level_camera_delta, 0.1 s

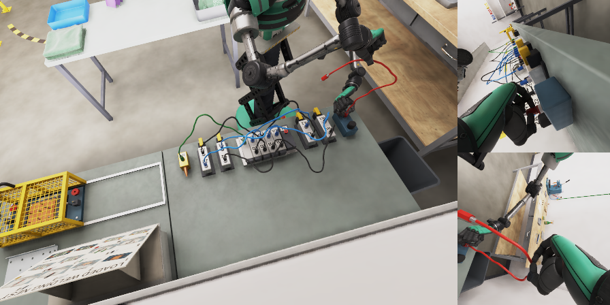R 441 567 620, 65 74 -20, 30 -1 95, 0, tips 17 38 108, 19 53 109, 7 46 62, -10 43 56, -22 42 51. L 490 919 643, 16 27 -95, 99 1 17, 1, tips 9 -36 105, 18 -58 109, 6 -45 62, -10 -43 56, -22 -42 51. Base. Camera 992, -8 89 45, 100 9 0

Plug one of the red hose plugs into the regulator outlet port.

R501501498500500500500t501510494i502491494m500500500r500500500l500500500 L501510501501499500499t506486492i504517488m500501501r500501500l500500500 B500500500
